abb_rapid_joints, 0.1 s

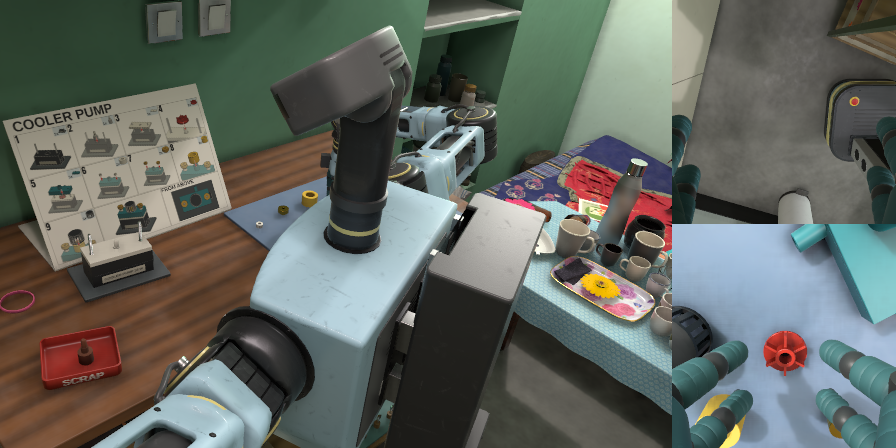R joints 67 105 -82 94 -85 76 46, 317 -596 53, 0 -1 -100, -53 85 -1, 44, tips 18 -30 131, 19 30 131, -19 30 131, -19 -30 131. L joints 30 119 -26 111 -64 88 -83, 337 471 221, 0 0 -100, 0 -100 0, 112, tips 19 66 131, 19 -66 131, -19 -66 131, -19 66 131. Torso joints 636. Base. Camera -160 576 811, 32 -78 -55, -89 -44 11
T_ROB_R: MoveAbsJ [67.4,105.0,-81.8,93.7,-85.4,75.7,46.3], vmax, fine, tool0;
T_ROB_R: g_MoveTo 43.9;
T_ROB_R: Set_thumb [18.4,-30.1,130.8];
T_ROB_R: Set_index [18.6,30.1,130.8];
T_ROB_R: Set_middle [-18.6,29.7,131.0];
T_ROB_R: Set_ring [-18.6,-29.5,130.6];
T_ROB_L: MoveAbsJ [30.1,118.9,-26.1,111.2,-64.3,87.5,-83.2], vmax, fine, tool0;
T_ROB_L: g_MoveTo 111.7;
T_ROB_L: Set_thumb [18.6,66.1,131.0];
T_ROB_L: Set_index [18.6,-66.1,131.0];
T_ROB_L: Set_middle [-18.6,-66.1,131.0];
T_ROB_L: Set_ring [-18.6,66.1,131.0];
Set_torso [636.4];
Set_base [0.0,0.0,0.0];

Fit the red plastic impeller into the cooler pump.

T_ROB_R: MoveAbsJ [67.2,104.9,-82.2,93.8,-85.4,75.2,46.4], vmax, fine, tool0;
T_ROB_R: g_MoveTo 44.0;
T_ROB_R: Set_thumb [18.4,-30.2,130.8];
T_ROB_R: Set_index [18.6,29.2,130.8];
T_ROB_R: Set_middle [-18.6,28.9,131.0];
T_ROB_R: Set_ring [-18.6,-28.7,130.6];
Set_base [0.1,0.0,0.0];
